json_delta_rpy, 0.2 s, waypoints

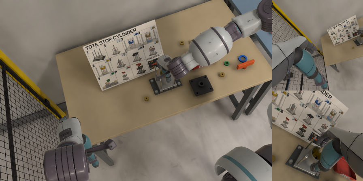R 734 58 116, 2 0 -100, 97 -23 2, 80, tips 21 8 153, 34 108 155, 9 108 154. L 434 551 596, 0 0 -100, -100 0 0, 119, tips 21 14 152, 30 -130 154, 6 -130 154. Base. Camera 121 444 1350, 44 -14 -89, -52 -85 -12

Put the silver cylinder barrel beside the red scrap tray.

{"right": {"position": {"x": 0.2, "y": 0.0, "z": -2.1}, "grip": 0.47, "thumb": {"thumb_x": 0.1, "thumb_y": 13.8, "thumb_z": 0.0}, "index": {"index_x": 0.0, "index_y": -12.1, "index_z": 0.0}, "middle": {"middle_x": 0.0, "middle_y": -12.1, "middle_z": 0.0}}, "left": {"position": {"x": 0.3, "y": 0.0, "z": -0.2}}, "base": {"forward": 0.3, "left": 0.1, "turn_left": 0.0}}
